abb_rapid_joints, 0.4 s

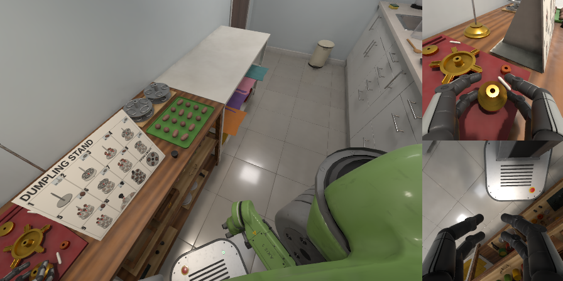R joints -10 -53 23 116 147 104 68, 192 -176 705, 0 0 -100, 0 100 0, 29, tips 18 -23 147, 18 23 146, -18 23 146, -18 -23 147. L joints 88 -30 70 52 100 -127 39, 292 502 854, 79 -22 -57, -26 -96 0, 39, tips 18 28 146, 18 -28 146, -18 -33 147, -18 33 147. Torso joints 692. Base. Head -21 52. Camera 100 -25 1531, 57 -22 -79, -35 -94 0
T_ROB_R: MoveAbsJ [-10.4,-53.3,22.9,116.3,147.5,103.8,67.9], vmax, fine, tool0;
T_ROB_R: g_MoveTo 29.4;
T_ROB_R: Set_thumb [18.4,-22.8,146.6];
T_ROB_R: Set_index [18.4,22.6,146.3];
T_ROB_R: Set_middle [-18.4,22.6,146.3];
T_ROB_R: Set_ring [-18.4,-22.6,146.6];
T_ROB_L: MoveAbsJ [87.8,-29.6,69.5,51.8,99.8,-127.3,39.2], vmax, fine, tool0;
T_ROB_L: g_MoveTo 39.3;
T_ROB_L: Set_thumb [18.5,27.7,146.5];
T_ROB_L: Set_index [18.4,-27.6,146.3];
T_ROB_L: Set_middle [-18.4,-32.8,147.2];
T_ROB_L: Set_ring [-18.4,32.8,147.3];
Set_torso [691.6];
Set_base [0.0,0.0,0.0];
Set_head [-20.7,52.5];

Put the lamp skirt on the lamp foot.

T_ROB_R: MoveAbsJ [-10.4,-53.3,22.9,116.2,147.5,103.8,67.9], vmax, fine, tool0;
T_ROB_R: Set_thumb [18.4,-23.0,146.6];
T_ROB_R: Set_index [18.4,22.8,146.3];
T_ROB_R: Set_middle [-18.4,22.8,146.3];
T_ROB_R: Set_ring [-18.4,-22.7,146.5];
T_ROB_L: MoveAbsJ [87.7,-31.8,73.6,52.8,101.8,-129.6,42.8], vmax, fine, tool0;
T_ROB_L: g_MoveTo 39.7;
T_ROB_L: Set_thumb [18.5,27.8,146.4];
T_ROB_L: Set_index [18.4,-28.0,146.2];
T_ROB_L: Set_middle [-18.4,-3.7,138.2];
T_ROB_L: Set_ring [-18.4,4.8,138.3];
Set_base [-0.3,0.0,0.0];
